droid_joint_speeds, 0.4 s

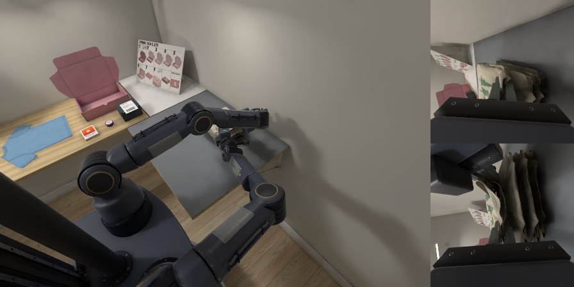R joints -3 100 50 62 123 8 -120, 587 301 873, 40 88 -26, -11 -24 -96, 8. L joints -8 85 -15 34 -62 76 -158, 696 304 876, 10 80 -59, -8 -58 -81, 8. Torso joints 548. Base. Camera 146 -313 1582, 38 58 -73, 79 -61 -7

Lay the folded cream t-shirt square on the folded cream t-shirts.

[0.01, 0.00, 0.04, -0.01, -0.04, -0.05, 0.01, 0.73, 0.00, -0.01, -0.01, 0.01, 0.00, 0.00, 0.00, 0.80, 0.000, 0.000, 0.000, 0.000]
